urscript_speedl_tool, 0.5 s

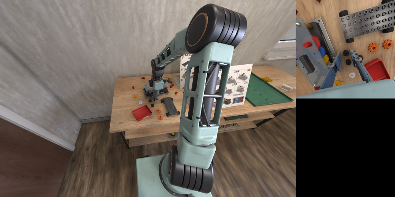R 59 568 523, 1 100 0, 22 0 -98, 33. Base. Head -8 48. Camera 604, 0 74 67, 100 0 0

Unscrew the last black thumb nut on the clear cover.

speedl(in_tool([0.003, -0.004, -0.071, 0.00, 0.00, 0.59]), a=5)
rq_move(193)
set_base([0.000, 0.000, 0.000])
set_head([0.00, 0.00])
